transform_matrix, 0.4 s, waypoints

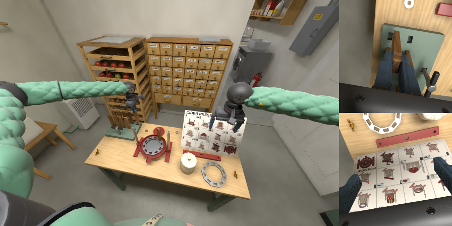R 568 -189 353, 0 0 -100, 0 100 0, 110. L 773 408 205, 0 0 -100, -100 8 0, 11. Camera 148 17 803, 73 13 -67, 17 -99 0
right matrix: -1.000 0.001 -0.002 0.568 0.001 1.000 -0.003 -0.189 0.002 -0.003 -1.000 0.353; gripper: 0.110
left matrix: -0.083 -0.997 0.001 0.773 -0.997 0.083 0.005 0.408 -0.005 -0.001 -1.000 0.205; gripper: 0.011

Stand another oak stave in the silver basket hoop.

right matrix: -1.000 0.001 -0.001 0.568 0.001 1.000 -0.001 -0.190 0.001 -0.001 -1.000 0.353
left matrix: -0.421 -0.907 0.001 0.695 -0.907 0.421 0.004 0.292 -0.005 0.001 -1.000 0.296; gripper: 0.000
